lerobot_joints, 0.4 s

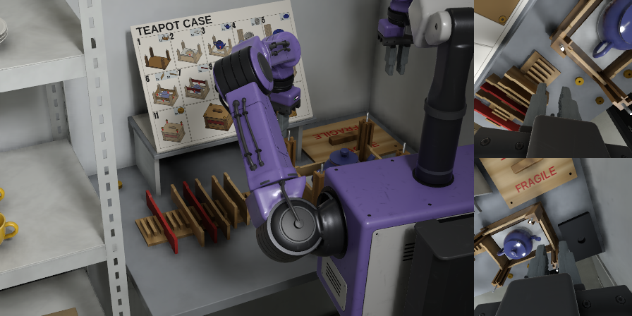R joints 132 13 31 53 3 -106 53, 626 -226 301, 0 0 -100, -9 -100 0, 18. L joints 132 6 36 74 -8 -82 7, 577 92 200, 1 0 -100, -78 -63 -1, 20. Torso joints 730. Base. Camera -890 628 1133, 80 -24 -54, -28 -96 1
{"right_j1.pos": 132.4, "right_j2.pos": 13.4, "right_j3.pos": 30.9, "right_j4.pos": 52.7, "right_j5.pos": 2.9, "right_j6.pos": -106.0, "right_j7.pos": 53.5, "right_grip.pos": 19, "left_j1.pos": 132.4, "left_j2.pos": 6.1, "left_j3.pos": 35.5, "left_j4.pos": 74.0, "left_j5.pos": -8.3, "left_j6.pos": -81.8, "left_j7.pos": 6.9, "left_grip.pos": 22, "t1.pos": 730.0, "forward.pos": 0.0, "left.pos": 0.0, "turn_left.pos": 0.0}

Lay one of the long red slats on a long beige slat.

{"right_j1.pos": 132.4, "right_j2.pos": 13.4, "right_j3.pos": 30.9, "right_j4.pos": 52.8, "right_j5.pos": 2.9, "right_j6.pos": -106.0, "right_j7.pos": 53.5, "right_grip.pos": 19, "left_j1.pos": 138.5, "left_j2.pos": 11.9, "left_j3.pos": 25.4, "left_j4.pos": 89.3, "left_j5.pos": -10.9, "left_j6.pos": -68.7, "left_j7.pos": 18.6, "left_grip.pos": 22, "t1.pos": 729.9, "forward.pos": 0.0, "left.pos": 0.0, "turn_left.pos": 0.0}
